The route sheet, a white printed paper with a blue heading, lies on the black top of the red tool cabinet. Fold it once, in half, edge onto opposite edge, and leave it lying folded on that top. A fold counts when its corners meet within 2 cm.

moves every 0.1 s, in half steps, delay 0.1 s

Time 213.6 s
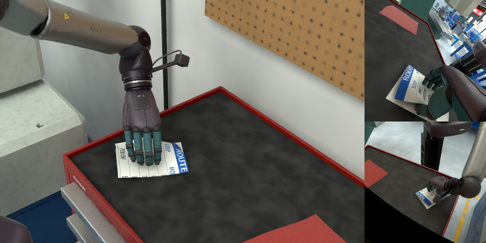C537 R484674457505599491516490402044t515516624i521576625m504576625r487576622l472578609e416580440

R502504511487502503500t501512498i500494499m500497499
R500506508t501514498i500492499m500495499r500497500l500497500
R500506502502500500500t501512498i500493499m500495499r500497500l500497500
R499504498510500502500t501508499i500494499m500496500r500496500l500496500
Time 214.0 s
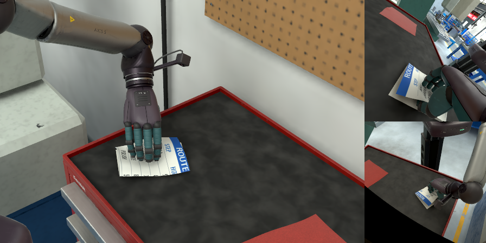C537 R484674459504599486515485402033t515525623i521572625m504573625r487571622l472573609e418584441

Rt500506499i500495499m500496500r500495500l501496500
R501500496506500501500t500502500m500497500r500496500l501496500
Rt499499501i500499500m500497500r500496500l500496500
Rt499496501i500500501
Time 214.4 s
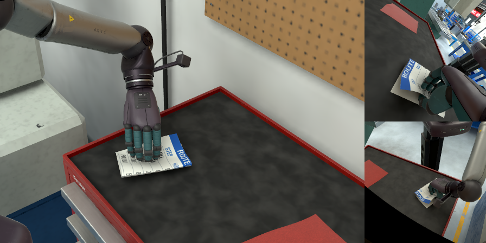C537 R484674459503599490515490402015t516535622i521564624m504567624r487565622l473567609e418582441

Rt499495501r500498500l500497500
R500500498t500495502r500498500
Ri500501501m500500501
Rt500496502l500499500
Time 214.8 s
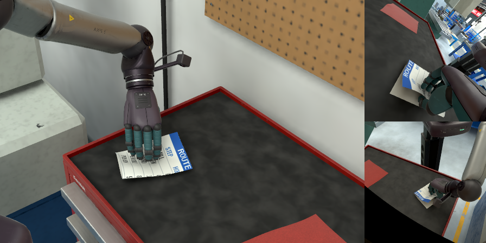C537 R484674459503599490515490402017t515533622i521564625m504566624r487562622l472564609e418582440

Rt500496501i501500500m500499500r500498500l500498500
Rt500497501i500498500m500498500r500498500
hold
Rt500496501i500499500l500499500
